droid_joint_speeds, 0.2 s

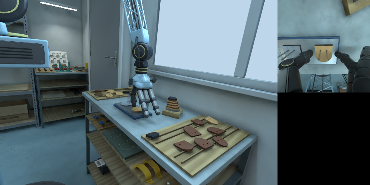R joints -11 46 -20 125 57 18 35, 564 -54 42, 0 1 -100, -5 -100 -1, 70, tips 0 -46 176, 30 121 160, 0 47 178, -30 117 164. Torso joints 553. Base. Camera 134 -631 307, 57 78 -25, 81 -58 7

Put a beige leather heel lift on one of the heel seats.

[-0.01, -0.02, -0.03, 0.01, -0.02, 0.02, 0.01, 0.56, 0.000, 0.019, 0.000, 0.000, 0.005, -0.005, 0.000, -0.023, -0.002, 0.000, 0.022, -0.020, 0.000, 0.000, 0.000, 0.00]
